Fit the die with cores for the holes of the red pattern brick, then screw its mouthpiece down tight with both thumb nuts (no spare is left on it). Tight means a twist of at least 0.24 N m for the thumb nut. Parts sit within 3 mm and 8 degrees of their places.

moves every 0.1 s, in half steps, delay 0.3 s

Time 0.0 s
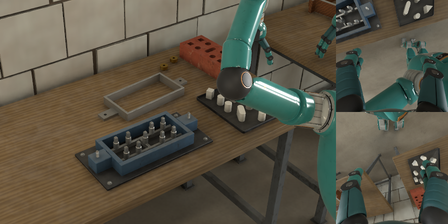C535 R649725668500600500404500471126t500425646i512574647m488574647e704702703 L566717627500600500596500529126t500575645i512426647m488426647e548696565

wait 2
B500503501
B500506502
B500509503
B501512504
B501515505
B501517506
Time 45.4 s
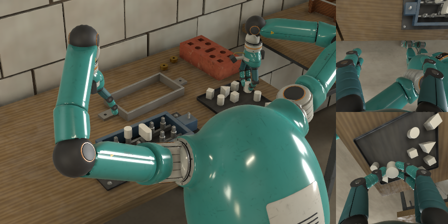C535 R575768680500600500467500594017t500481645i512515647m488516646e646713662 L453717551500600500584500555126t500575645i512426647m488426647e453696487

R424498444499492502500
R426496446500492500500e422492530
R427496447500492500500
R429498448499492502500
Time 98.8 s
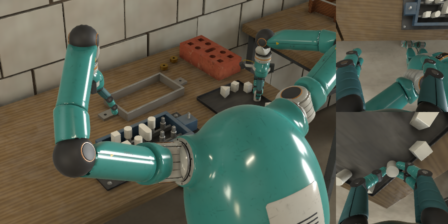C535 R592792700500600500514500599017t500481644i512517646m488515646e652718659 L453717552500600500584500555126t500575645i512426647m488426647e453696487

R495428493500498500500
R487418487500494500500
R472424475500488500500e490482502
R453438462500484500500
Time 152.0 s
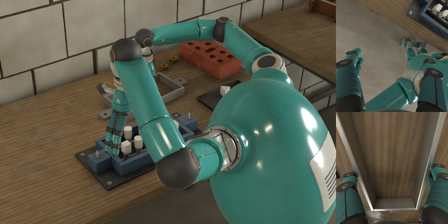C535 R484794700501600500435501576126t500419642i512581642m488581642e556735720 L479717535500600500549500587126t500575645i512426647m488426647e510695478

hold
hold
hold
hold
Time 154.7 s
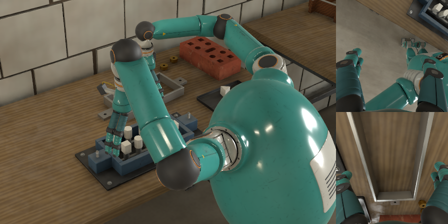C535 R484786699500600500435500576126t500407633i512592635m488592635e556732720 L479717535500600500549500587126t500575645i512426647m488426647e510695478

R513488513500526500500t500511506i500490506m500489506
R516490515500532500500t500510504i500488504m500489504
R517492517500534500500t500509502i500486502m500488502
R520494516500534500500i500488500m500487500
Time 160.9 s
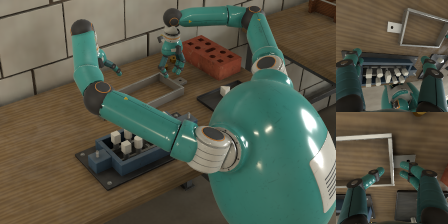C535 R509784722501600500575500566033t500474645i512525647m488525646e583726726 L452757655518597515568477570126t500575645i512426647m488426647e460713576

L519510546497504520500e534488548
L518506538496504517500
L516506531497504513500
L511508524498504512500
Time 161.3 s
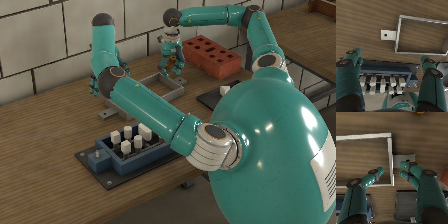C535 R509784722500600500575500566033t500474645i512525647m488525646e583725726 L457760667503599510573491568126t500575645i512426647m488426647e468711588

L506500515500502510500
L504500508
L502500504
hold
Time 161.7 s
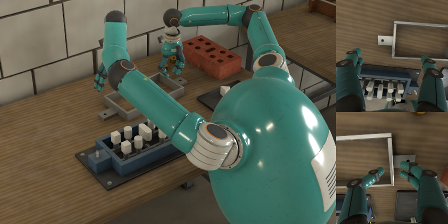C535 R509784722500600500575500566033t500474645i512525647m488525646e583725726 L459761673494600508575499566126t500575645i512426647m488426647e473710594

hold
L500504503t500497500i500503500m500503500
L499508504t500489500i500511500m500511500
L498514506t500488500i500512500m500512500
L498522509499502502500t500490500i500511500m500511500
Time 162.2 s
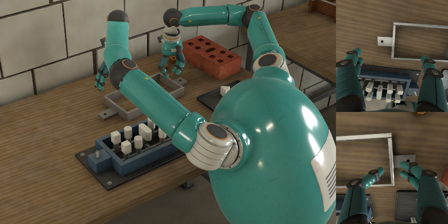C535 R509784722500600500575500566033t500474645i512525647m488525646e583725726 L459761673493599508575500566126t500575645i512426647m488426647e474710595

L497532510t500493500i500511500m500511500
L496538512t500494500i500511500m500511500
L496540512t500495500i500511500m500511500
L497542510t500494500i500511500m500511500
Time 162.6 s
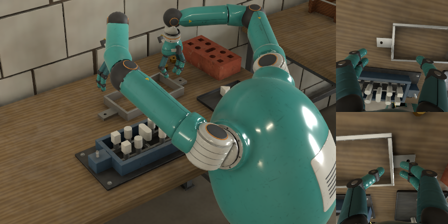C535 R509784722500600500575500566033t500474645i512525647m488525646e583725726 L459764674493599508575500566106t500563646i512439647m488439647e474712596

L498542506t500493500i500511500m500511500
L499542504t500492500i500511500m500511500
L500538503t500491500i500512500m500512500
L502532501t500491500i500512500m500512500
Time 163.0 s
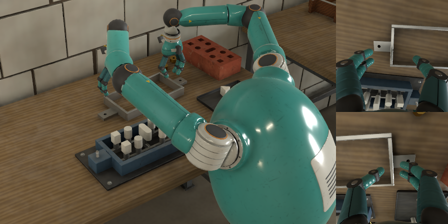C535 R509784722500600500575500566033t500474645i512525647m488525646e583725726 L458774677493599507576500566083t500554646i512454647m488454647e475718599

L500528500t500491500i500512500m500512500
L497520500t500491500i500506500m500506500
L499510502t500489500i500505500m500505500
Lt500488500
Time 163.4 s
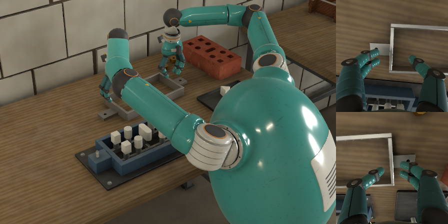C535 R509784722500600500575500566033t500474645i512525647m488525646e583725726 L458781677493599508576500565061t500545646i512466647m488466647e475721599

Lt500496499i500504499m500504499
Lt500486496i500512497m500512497
Lt500495499i500503499m500503499
Lt500486497i500508498m500508498
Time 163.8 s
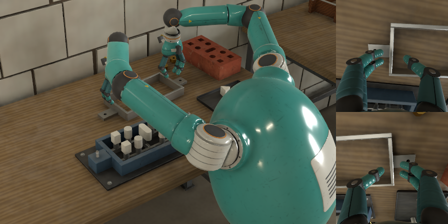C535 R509784722500600500575500566033t500474645i512525647m488525646e583725726 L458784678493599508576500565041t500532646i512474647m488474647e475723600

Lt500502501i500494501m500494501
hold
hold
Lt500503501i500497501m500497501
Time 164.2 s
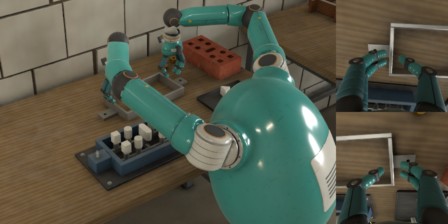C535 R509784722500600500575500566033t500474645i512525647m488525646e583725726 L458784678493599508576500566021t500520643i512482645m488482645e475723600

L498502499
R500504500 L498504499
R500510500 L499510502
R500516500 L499516502
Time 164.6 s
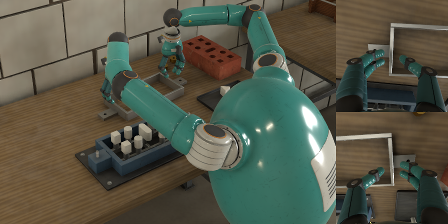C535 R509784722500600500575500566033t500474645i512525647m488525646e583725726 L458784678493599508576500566033t500525645i512475646m488475646e475723600

R500520500 L499522502
R498522499 L500524500
R500524500 L498522499
R500522500 L498522499
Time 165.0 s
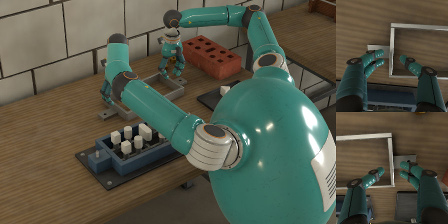C535 R509786722500600500575500566033t500474645i512525647m488525646e583725726 L458786678493599508575500566034t500526645i512475647m488475647e475724600

R502518501 L500520500
R500512503 L502514501
R500508503 L500508500
R500504500
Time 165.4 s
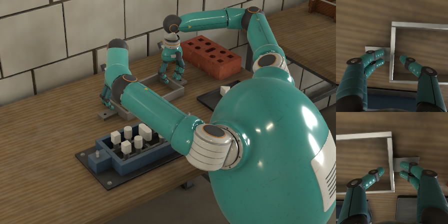C535 R509791722500600500575500566033t500474645i512525647m488525646e583728726 L457791678493599508576500566034t500526645i512475647m488475647e474727600

hold
hold
hold
Rt500504500i500495499m500496500 L499500502t500495500i500505500m500505500
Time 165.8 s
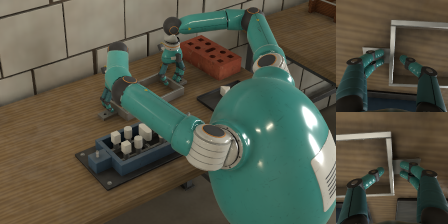C535 R509793722500600500575500566033t500474645i512525647m488525646e583728726 L457793678493599508576500565034t500526645i512475647m488475647e474728600

Ri500495499
Rt500504500i500495500m500496500 Lt500495500i500505500m500505500
Rt500504500i500496500m500496500 Lt500495500i500505500m500505500
Rt500504500i500496500m500496500 Lt500495500i500505500m500505500
Rt500504500i500496500m500496500 Lt500495500i500505500m500505500
Rt500504500i500496500m500496500 Lt500495500i500505500m500505500
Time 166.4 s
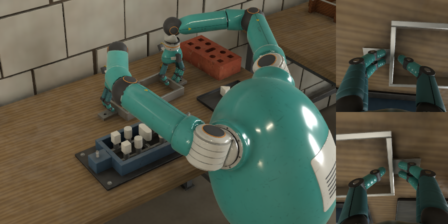C535 R509793722500600500575500566026t500478645i512521646m488521646e583728726 L457793678493599508576500566025t500521645i512479647m488479647e474728600

Rt500504500i500496500m500496500 Lt500495500i500505500m500505500
Rt500504500i500496500m500496500 Lt500495500i500505500m500505500
Rt500504500i500496500m500496500 Lt500495500i500506500m500506500
Rt500504500i500496500m500496500 Lt500501500i500506500m500506500
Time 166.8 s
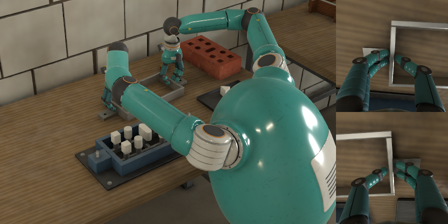C535 R509793722500600500575500566016t500483645i512516646m488517646e583728726 L457793678493599508576500566013t500515645i512485647m488485647e474728600

Rt500499500i500496500m500496500 Lt500488494i500510495m500510495
Ri500496500m500496500 Lt500475486i500518490m500518490
Ri500500501m500495500 Lt500466477i500525485m500525485
Ri500501500m500498500 Lt500468479
